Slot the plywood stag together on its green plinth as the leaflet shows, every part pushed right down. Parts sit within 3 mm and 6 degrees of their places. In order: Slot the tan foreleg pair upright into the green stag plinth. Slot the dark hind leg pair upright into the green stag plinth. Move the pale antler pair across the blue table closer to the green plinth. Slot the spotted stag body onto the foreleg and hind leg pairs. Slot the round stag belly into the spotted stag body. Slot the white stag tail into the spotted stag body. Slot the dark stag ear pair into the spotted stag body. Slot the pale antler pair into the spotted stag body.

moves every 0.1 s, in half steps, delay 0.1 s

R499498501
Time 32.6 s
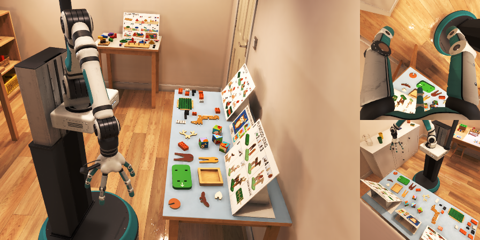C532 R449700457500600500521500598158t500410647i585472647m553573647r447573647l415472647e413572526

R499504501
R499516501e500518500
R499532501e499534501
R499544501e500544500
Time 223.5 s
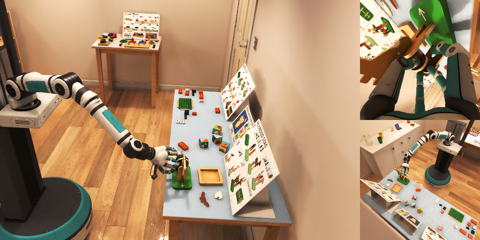C532 R511735535579552532472484595027t500486647i548484646m515520647r485521648l452484646e384648556

R477450494499502499500
R488420487494510494500
R503402486487520490500
R513390485482530490500
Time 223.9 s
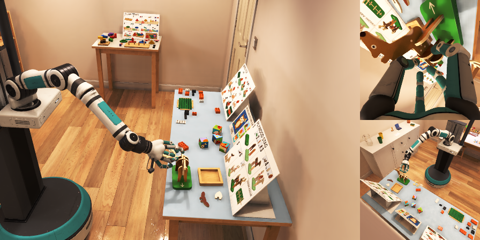C532 R508722533583550525477488597026t500486647i548484646m514520647r486520647l452484646e381638557

R514386483478538491500
R500388483476542495500
R480396488479546504500
R459416498484544512500
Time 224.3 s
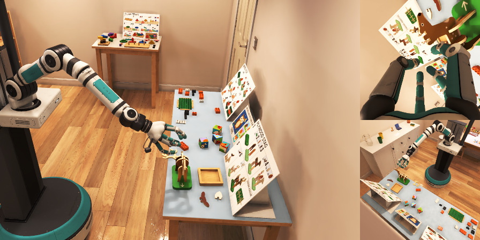C532 R510698528588548493506505600026t500486647i548484646m514520647r485520647l452484646e375620566

R445436506488538517500
R443456513493530518500
R447472517498522518500
R460486516500514514500
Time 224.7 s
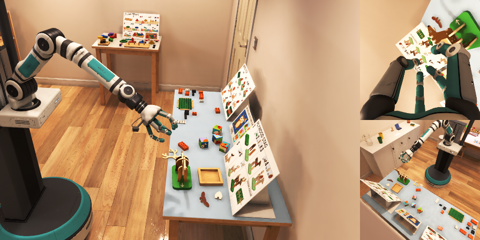C532 R498685529575557466531515594026t500486647i548484646m514520647r485520647l452484646e363604578

R472492511500508511500
R486498505
R496498501
hold
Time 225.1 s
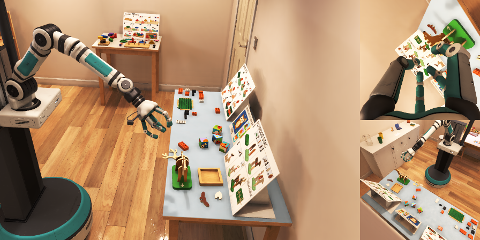C532 R494684531571561464533517593026t500486647i548484646m514520647r485520647l452484646e361602580

hold
hold
B504497500
B510491500
B517484500
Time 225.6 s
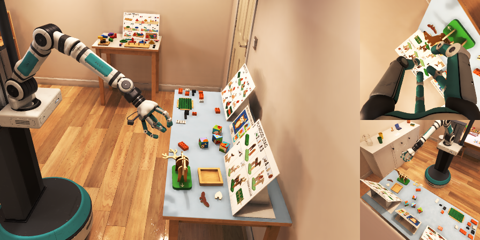C532 R495684530571561464533517593026t500486647i548484646m514520647r485520647l452484646e362602580

B523478500
B529473500
B535468500
B539464499
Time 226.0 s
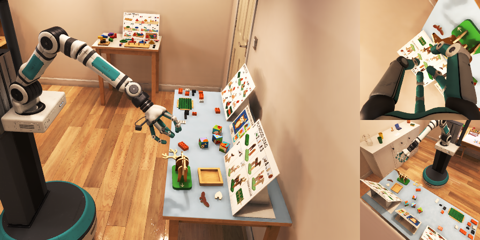C532 R506684519571561464533517593026t500486647i548484646m514520647r485520647l452484646e371602570

B543460499
B546457500
B549455500
B550453500
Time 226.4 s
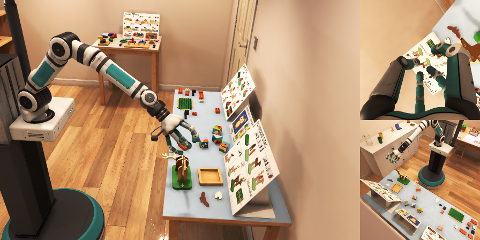C532 R525685501571561464534517593026t500486647i548484646m514520647r485520647l452484646e390602553

B550453500
B549454500
B548456499
B545458499
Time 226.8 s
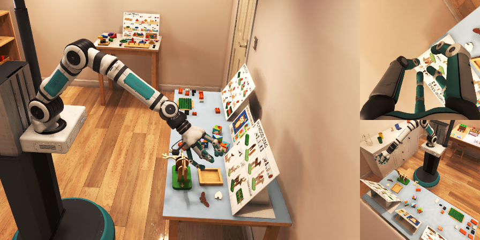C532 R549685476571561464534516593026t500486647i548484646m514520647r485520647l452484646e416602526

B542461500
B538465500
B532470500
B526476500
